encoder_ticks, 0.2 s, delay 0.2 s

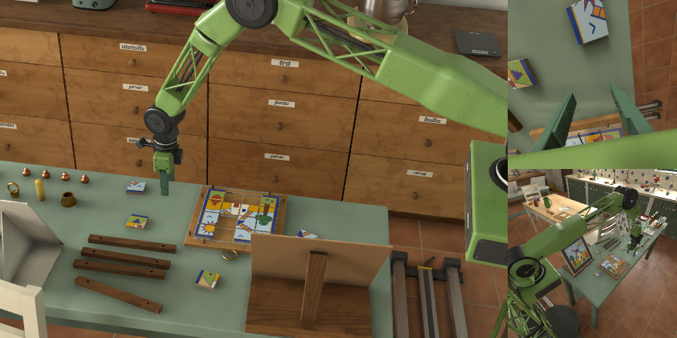R joints 9 70 83 0 28 -15, 963 -141 43, -1 0 -100, 10 -99 0, 59. Torso joints 902. Base. Camera 410 1330 1262, 16 -79 -59, -97 -24 5
2149,2847,2988,2049,2363,1878,59,902,0,0,2048

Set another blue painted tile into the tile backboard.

2146,2915,2777,2049,2499,1882,59,902,0,0,2048
